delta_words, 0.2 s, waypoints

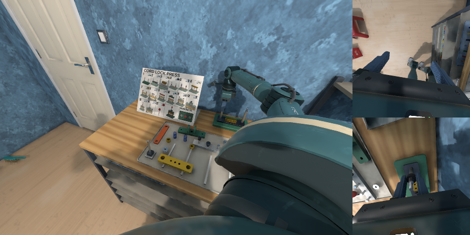R 277 427 637, 0 100 0, 39 0 92, 25. L -448 281 -38, -14 98 11, 62 0 79, 110. Base. Head -42 38. Camera 1358, 0 62 79, 100 0 0

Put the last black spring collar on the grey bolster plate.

R down 33 away 1 ccw 1 close 25 L right 0 B500500500 E500500
